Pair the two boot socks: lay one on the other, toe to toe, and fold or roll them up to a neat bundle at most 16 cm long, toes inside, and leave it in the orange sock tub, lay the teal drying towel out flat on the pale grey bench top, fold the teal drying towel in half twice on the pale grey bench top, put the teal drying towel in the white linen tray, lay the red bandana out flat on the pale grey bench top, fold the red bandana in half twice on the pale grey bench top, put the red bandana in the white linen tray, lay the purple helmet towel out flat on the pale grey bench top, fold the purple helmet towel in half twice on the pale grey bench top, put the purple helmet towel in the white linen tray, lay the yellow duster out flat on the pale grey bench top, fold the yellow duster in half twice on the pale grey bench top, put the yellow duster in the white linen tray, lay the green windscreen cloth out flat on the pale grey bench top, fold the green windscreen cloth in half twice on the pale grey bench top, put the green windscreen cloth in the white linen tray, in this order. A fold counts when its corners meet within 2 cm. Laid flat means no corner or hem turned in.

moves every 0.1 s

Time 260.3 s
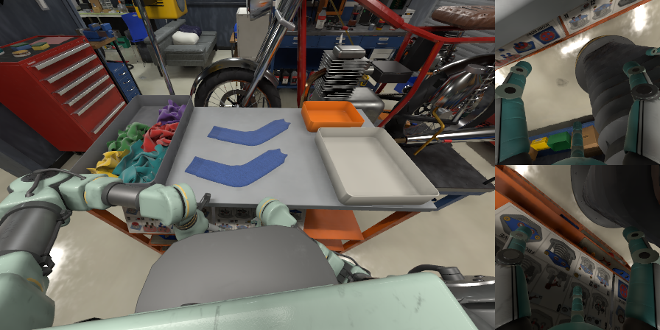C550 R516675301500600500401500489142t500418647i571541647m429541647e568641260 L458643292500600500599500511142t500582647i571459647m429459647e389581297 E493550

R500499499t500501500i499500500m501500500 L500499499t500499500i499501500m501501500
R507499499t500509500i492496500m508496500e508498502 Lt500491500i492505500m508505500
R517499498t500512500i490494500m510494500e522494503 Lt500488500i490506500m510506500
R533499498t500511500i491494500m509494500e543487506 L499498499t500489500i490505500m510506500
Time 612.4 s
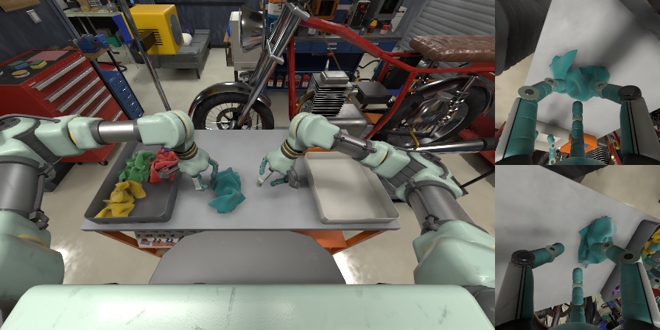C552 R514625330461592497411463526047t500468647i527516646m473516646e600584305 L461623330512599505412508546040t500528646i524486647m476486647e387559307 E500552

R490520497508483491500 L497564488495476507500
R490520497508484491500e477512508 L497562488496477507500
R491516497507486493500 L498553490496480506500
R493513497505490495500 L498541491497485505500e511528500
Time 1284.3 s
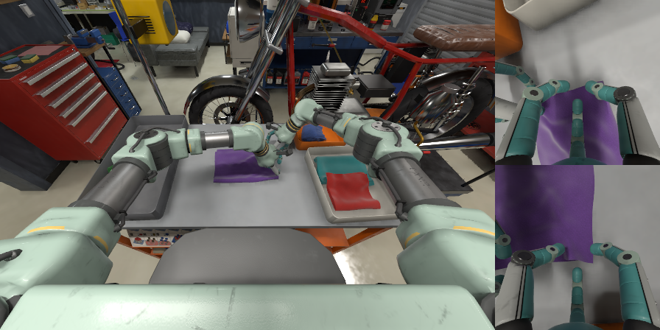C552 R525645386455589505545518588046t500469647i526516647m473515647e577572319 L527642357546587517527504404029t500523646i520489647m480489647e435579321 E500552

R490498498 L499499498
R490499498
R489499498
R489499499 L499498499
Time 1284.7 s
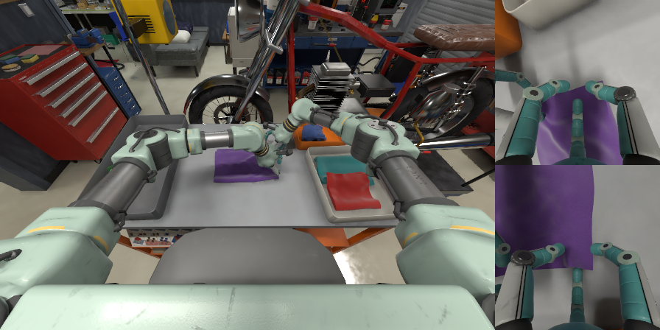C552 R522645386455589505545518588046t500469647i526516647m473515647e575571320 L527642357546587517527504404029t500523646i520489647m480489647e435579322 E500552

R492501498
R495502498
hold
hold
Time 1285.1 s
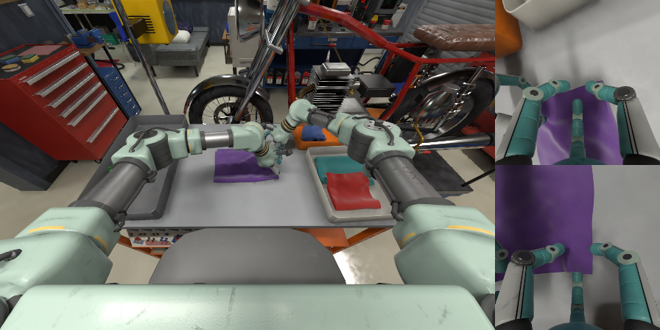C552 R521646386455589505545518588045t500469647i526516647m474515647e573572321 L527642357546587517527504404029t500523646i520489647m480489647e435579322 E500552

Rm499501500
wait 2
R498498497 L500500498
R497496497m497502501 L500502498
R496495497 L500505498
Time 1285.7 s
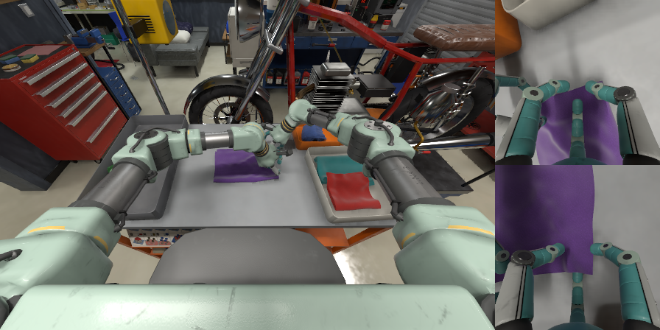C552 R521645386455589505545518588045t500469647i526516647m474515646e573572321 L527642357546587517527504404029t500523646i520489647m480489647e435579321 E500552

R495495498 L501507498
R495497498 L501509498
R495499498 L501509498
R497501498m501499500 L500508499
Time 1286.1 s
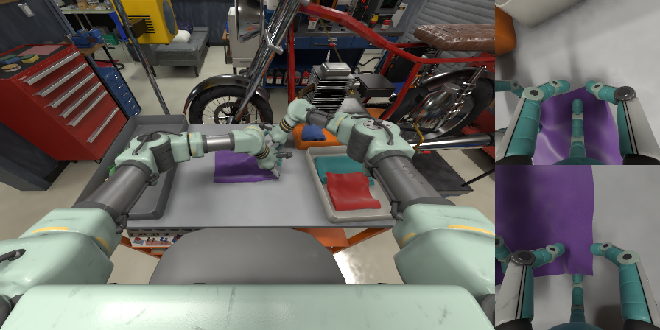C552 R519645386455589505545518588047t500469647i526516647m472516647e573572321 L528646357546587517527504404029t500523646i520489647m480489647e436581321 E500552

R498502498 L500505499
hold
hold
hold
hold
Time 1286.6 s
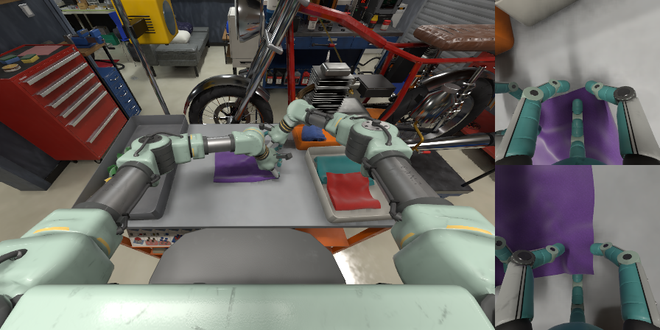C552 R519646386455589505545518588045t500469647i526516647m475515646e572572321 L528647357546587517527504404029t500523646i520489647m481489647e436582321 E500552

Rm498501501
Rm497501501 L499499498
hold
Rm496502501 L499499497
L499499496
L499499494m499500500
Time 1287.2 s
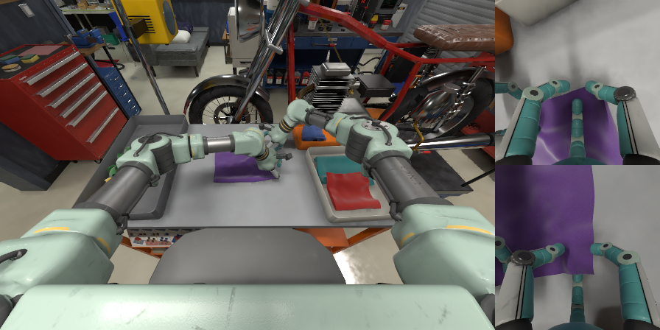C552 R519646386455589505545518588045t500469647i526516647m475515646e572572321 L528647357546587517527504404029t500523646i520489647m481489647e436583321 E500552

Rm495502501 L498499493
L499499493
L499499493
L499499493m498500500
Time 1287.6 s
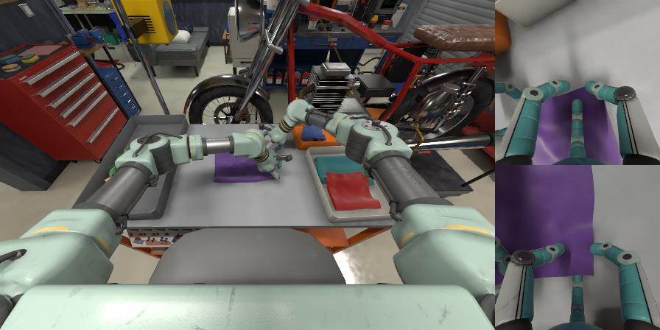C552 R519646386455589505545518588045t500469647i526516647m474515646e572572321 L528647355546587517527504404029t500523646i520489647m481488646e436583320 E500552

Rm495503501 L499499494
L499499495
Lm498500501
Rm495503502
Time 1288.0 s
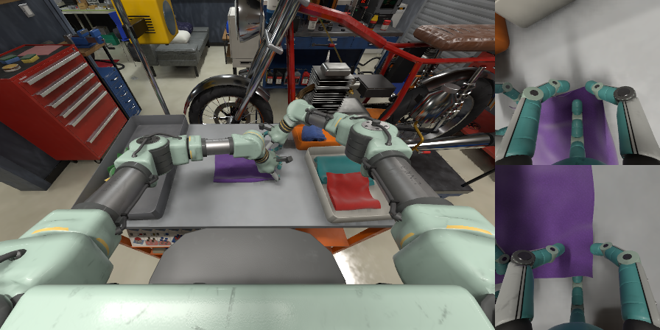C552 R519646386455589505545518588045t500469647i526516647m474515646e572572321 L528647354546587517527504404029t500523646i520489647m480488646e435583320 E500552

hold
Lm498501501
hold
Rm495503502
L500499498
L500499496
L499499495m498501501
L499499494
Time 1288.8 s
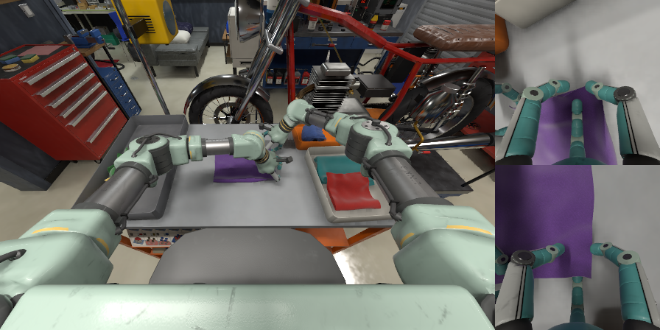C552 R519646386455589505545518588045t500469647i526516647m474515646e572572321 L528647353546587517527505404029t500523646i520489647m480488647e435583320 E500552

Rm494503502 L499499494m498502500
L499499493
L499499494
hold
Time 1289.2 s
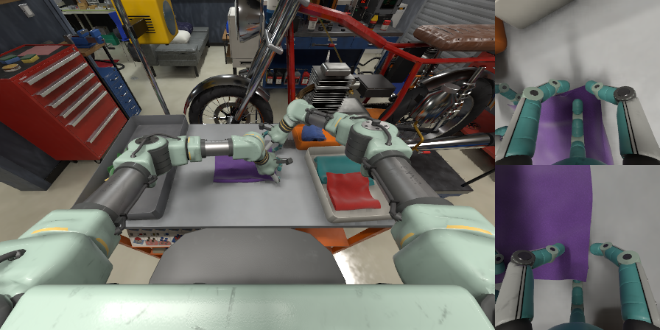C552 R519646386455589505545518588046t500469647i526516647m473515646e572572321 L527647351546587517527505404029t500523646i520489647m480489647e434583320 E500552

hold
hold
R500499498 L500495499
R501498498m494504502 L500491499
R502497498 L499485500
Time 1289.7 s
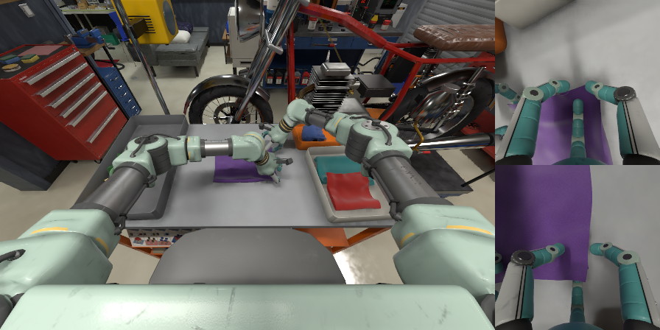C552 R519645386455589505545518588046t500469647i526516647m473515647e572572321 L527646351546587517527504404030t500523646i520489647m479490647e434583320 E500552

R504497497 L498482501m500499500
R505497497 L495480501m501499500
R506497498 L492480502
R506498498m497502501 L488482502
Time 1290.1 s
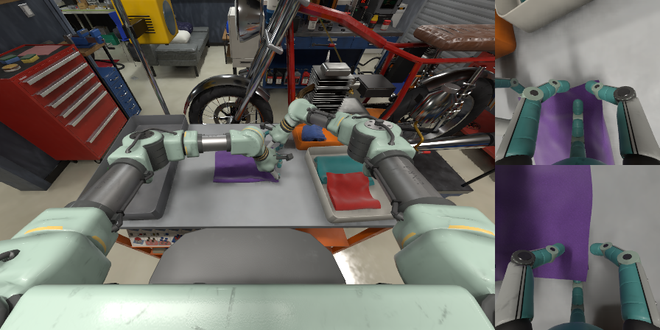C552 R520645386455589505545518588047t500469647i526516647m471517647e573571321 L527641352546587517527504404030t500523646i520489647m479489647e432579321 E500552

R507498498m497501501 L485484503
R507499498m498501500 L482487504
R508499498m499500500 L481489503
R508499498 L480491503
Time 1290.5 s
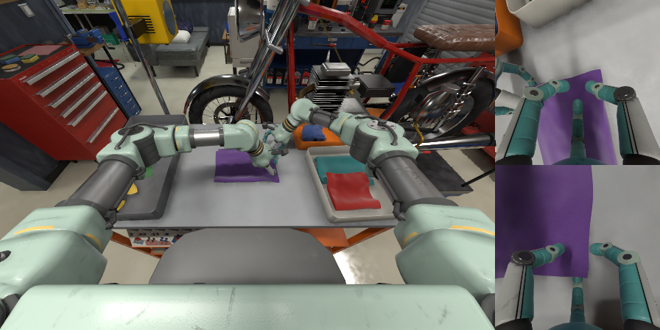C552 R523645386455589505545518588048t500469647i526516647m471517647e575572320 L521636353546587517527505404030t500523646i520489647m480489647e427576321 E500552

R507499498m499500500 L480492503
R506498498m500499500 L483494503
R504498498 L487496502
Rm501500500
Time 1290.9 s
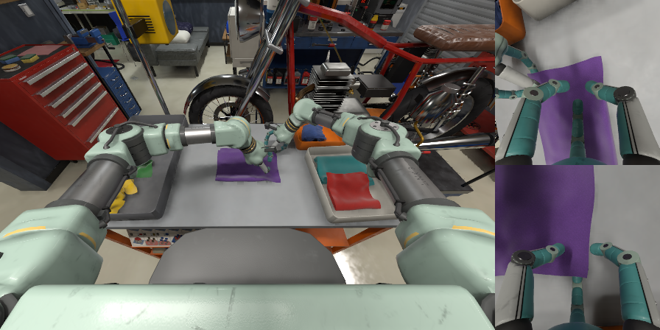C552 R525645386455589505545518588047t500469647i526516647m471516647e576572320 L515635354546587517527504404030t500523646i520489647m480489647e422575321 E500552

hold
Rm502500499
R500498498
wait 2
R502498498 L492498502499499500500
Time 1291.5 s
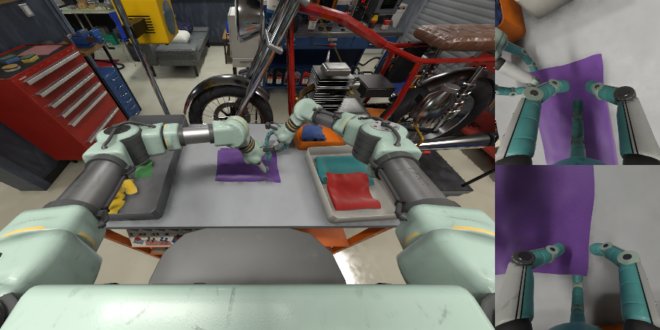C552 R525645386455589505545518588046t500469647i526516647m473516646e576572320 L515635355546587517527504404030t500523646i520489647m480489647e422574321 E500552

R505498498 L483498506498498500500
R508497499 L471497512496497500500
R509496498 L463497515495496500500
R509495498 L459497518494495500500
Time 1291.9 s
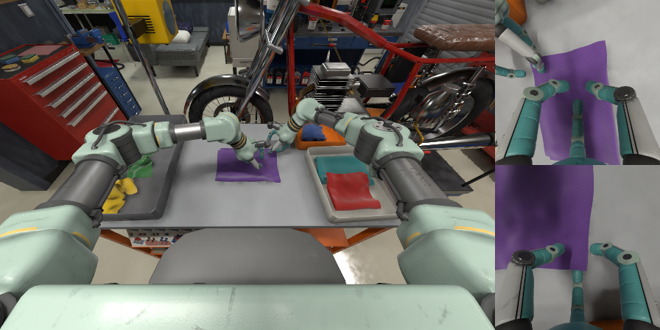C552 R528645386455589505545518588046t500469647i526516647m473516646e577572319 L506634359546588515530500405030t500523646i520489647m480489647e417573320 E500552

R508495497 L456498519493495500500
R507494496 L456499520493495500500
R506493495 L456500520493495500500
R505492495 L456500521494494500500
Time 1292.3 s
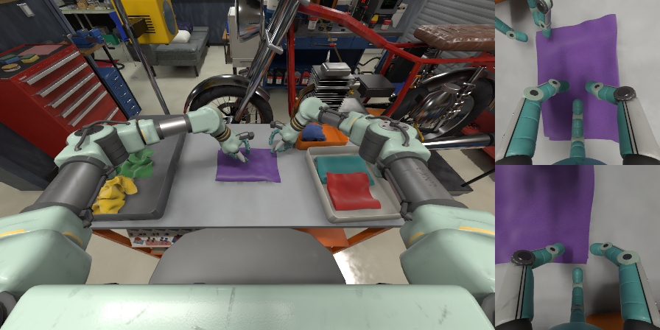C552 R530643385455589505545518588046t500469647i526516647m473516646e580571319 L492634365545589511536493407030t500523646i520489647m480489647e410572317 E500552

R503491494500499500500 L457499521494495501500
R502489492502497499500 L457500521495495501500
R501487490503495499500 L458500522497496501500
R500484486505494499500 L458501522499496501500
